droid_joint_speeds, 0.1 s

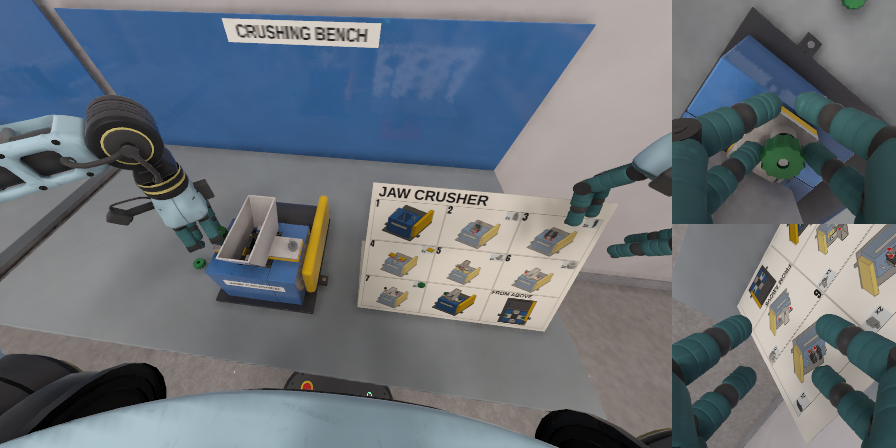R joints 144 81 -109 121 116 -115 15, 331 -332 314, 0 -1 -100, 87 49 0, 36, tips 19 -26 131, 19 26 131, -19 26 131, -19 -26 131. L joints -37 104 46 132 -77 89 87, 353 280 183, 0 0 -100, 81 59 0, 7, tips 19 14 129, 19 -9 128, -19 -21 131, -19 21 131. Torso joints 638. Camera 126 6 551, 60 5 -79, 9 -100 0

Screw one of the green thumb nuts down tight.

[0.00, 0.01, 0.00, 0.00, 0.00, 0.00, 0.00, 0.67, 0.000, 0.000, 0.000, 0.000, 0.000, 0.000, 0.000, 0.000, 0.000, 0.000, 0.000, 0.000, -0.01, 0.11, 0.00, -0.12, 0.05, -0.05, -1.48, 0.83, 0.000, 0.000, 0.000, 0.000, 0.000, 0.000, 0.000, 0.011, 0.003, 0.000, -0.011, 0.001, 0.000]
